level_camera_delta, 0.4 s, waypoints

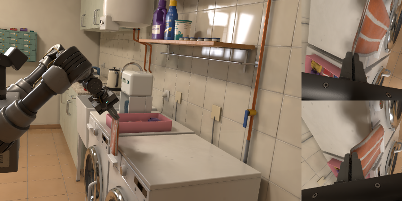R -137 344 1369, 50 76 40, -73 63 -27, 3. L -182 344 1505, 64 77 4, -73 63 -26, 3. Base. Camera 1375, 2 18 98, 100 -8 0

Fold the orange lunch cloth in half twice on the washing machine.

R500504500500501501502 L500503500500500501497 B500500500
